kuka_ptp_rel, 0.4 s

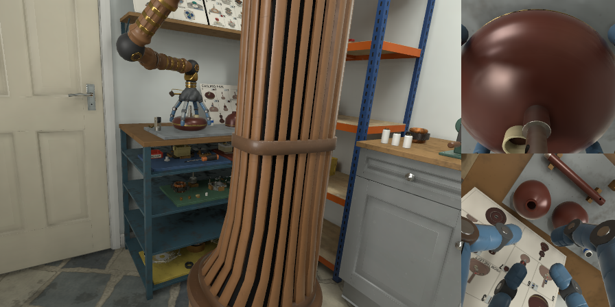R joints 56 77 -87 99 78 -94 -48, 698 -335 1189, 0 0 -100, 0 100 0, 54, tips 0 -39 178, 34 0 178, 0 34 178, -34 0 178. L joints 46 49 -102 100 47 -87 -71, 580 112 914, 0 0 -100, 64 77 0, 195, tips 0 110 179, 110 0 179, 0 -110 179, -110 0 179. Torso joints 569. Base. Camera -903 634 1123, 86 -45 -24, -46 -89 6

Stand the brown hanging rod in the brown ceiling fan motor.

R: PTP_REL {A1 0.05, A2 -0.01, A3 0.00, A4 0.07, A5 0.00, A6 -0.01, A7 0.01}
R: GRIP(53.9)
R: SET_thumb({thumb_x 0.0, thumb_y 0.5, thumb_z 0.2})
R: SET_index({index_x 2.7, index_y 0.0, index_z 1.1})
R: SET_middle({middle_x 0.0, middle_y 2.7, middle_z 1.1})
R: SET_ring({ring_x -2.7, ring_y 0.0, ring_z 1.1})
L: GRIP(189.7)
L: SET_thumb({thumb_x 0.0, thumb_y -5.0, thumb_z 0.0})
L: SET_index({index_x -5.1, index_y 0.0, index_z 0.0})
L: SET_middle({middle_x 0.0, middle_y 5.0, middle_z 0.0})
L: SET_ring({ring_x 5.1, ring_y 0.0, ring_z 0.0})
